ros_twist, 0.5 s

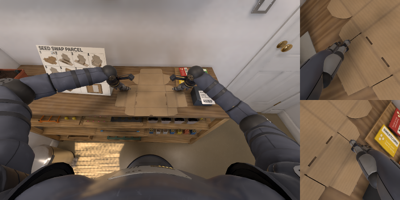R 517 -200 857, -44 0 -90, 90 0 -44, 28, tips 55 104 74, 26 141 101, 4 153 102, -18 145 97, -40 120 88. L 517 180 859, -45 0 -89, -89 0 45, 29, tips 55 -104 74, 27 -143 97, 5 -153 102, -18 -145 98, -40 -123 85. Base. Head 0 56. Camera 121 0 1426, 56 0 -83, 0 -100 0

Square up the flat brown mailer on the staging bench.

right_twist: {linear: {x: -0.031, y: 0.002, z: 0.001}, angular: {x: 0.00, y: 0.00, z: 0.00}}
right_gripper: {position: 0.028}
right_thumb: {thumb_x: 0.000, thumb_y: 0.000, thumb_z: 0.000}
right_index: {index_x: 0.000, index_y: 0.000, index_z: 0.000}
right_middle: {middle_x: 0.000, middle_y: 0.000, middle_z: 0.000}
right_ring: {ring_x: 0.000, ring_y: 0.000, ring_z: 0.000}
right_little: {little_x: 0.000, little_y: 0.000, little_z: 0.000}
left_twist: {linear: {x: -0.029, y: -0.001, z: 0.000}, angular: {x: 0.00, y: 0.00, z: 0.00}}
left_gripper: {position: 0.029}
left_thumb: {thumb_x: 0.000, thumb_y: 0.000, thumb_z: 0.000}
left_index: {index_x: 0.000, index_y: 0.000, index_z: 0.000}
left_middle: {middle_x: -0.002, middle_y: 0.000, middle_z: 0.000}
left_ring: {ring_x: 0.000, ring_y: 0.000, ring_z: 0.000}
left_little: {little_x: 0.000, little_y: 0.000, little_z: 0.000}
cmd_vel: {linear: {x: 0.000, y: 0.000}, angular: {z: 0.000}}
head: {pan: 0.00, tilt: 0.00}
